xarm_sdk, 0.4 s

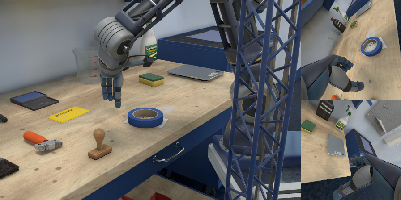R 576 18 239, 0 0 -100, 100 0 0, 81, tips 13 -10 103, 18 89 104, 3 90 105, -11 90 102. L 218 518 125, -2 -2 -100, -99 -14 3, 50, tips 13 -8 105, 17 -70 105, 3 -71 105, -11 -71 102. Camera -725 538 469, 93 -11 -34, -12 -99 0
right.set_servo_cartesian([575.5, 17.6, 238.6, -179.9, 0.0, 90.0])
right.set_gripper_position(850)
right.move_thumb(12.5, -10.3, 103.3)
right.move_index(17.8, 89.0, 104.3)
right.move_middle(3.3, 89.6, 105.3)
right.move_ring(-10.6, 89.9, 102.2)
left.set_servo_cartesian([218.4, 518.3, 124.6, 178.5, -0.8, -82.2])
left.set_gripper_position(529)
left.move_thumb(13.1, -7.7, 104.7)
left.move_index(17.2, -70.2, 105.2)
left.move_middle(3.5, -70.9, 105.1)
left.move_ring(-10.7, -71.4, 101.8)

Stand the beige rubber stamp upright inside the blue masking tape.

right.set_servo_cartesian([575.6, 17.6, 238.6, -179.9, 0.0, 90.0])
left.set_servo_cartesian([149.5, 559.5, 118.8, 180.3, -0.2, -75.2])
left.move_thumb(13.1, -7.8, 104.7)
left.move_index(17.2, -70.4, 105.3)
left.move_middle(3.5, -70.4, 104.7)
left.move_ring(-10.7, -71.4, 101.7)
